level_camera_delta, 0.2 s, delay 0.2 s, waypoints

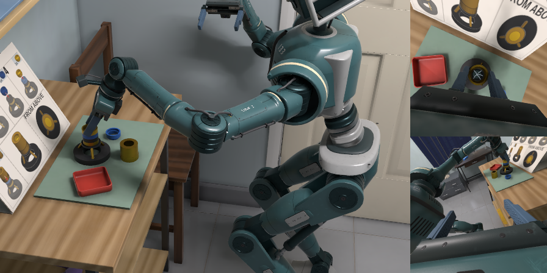R 64 867 1898, -22 38 -90, -95 11 28, 110. L -295 985 1478, -49 87 -1, -3 0 100, 42. Base. Camera 1090, 1 56 83, 100 -2 0

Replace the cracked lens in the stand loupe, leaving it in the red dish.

L500483501501499500490
